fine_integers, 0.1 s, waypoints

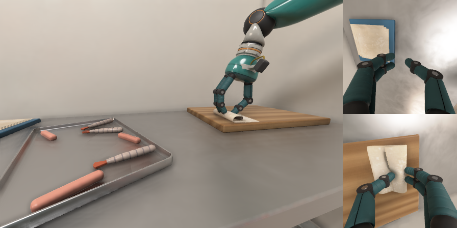R 500 -306 892, 5 27 -96, 18 94 28, 20, tips 0 -19 145, 12 18 146, -12 18 146. L 495 322 938, 24 0 -97, -97 1 -24, 21, tips 0 20 145, 12 -18 147, -12 -18 147. Base. Head -18 12. Camera 184 -29 961, 93 -30 -21, -31 -95 0
50028,-30552,89223,2878,30758,4323,2034,0,-1944,14512,1151,1811,14612,-1151,1790,14634,49504,32242,93834,-20802,21009,-2530,2091,0,1964,14535,1152,-1838,14655,-1152,-1836,14670,0,0,0,-3126,2092

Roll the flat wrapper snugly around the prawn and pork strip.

50020,-30241,89221,2868,30752,4237,2198,0,-1952,14459,1152,1828,14617,-1152,1883,14634,49463,32153,93843,-20821,21050,-2604,2093,0,1976,14534,1152,-1799,14612,-1151,-1845,14701,43,12,-3,-3122,2092
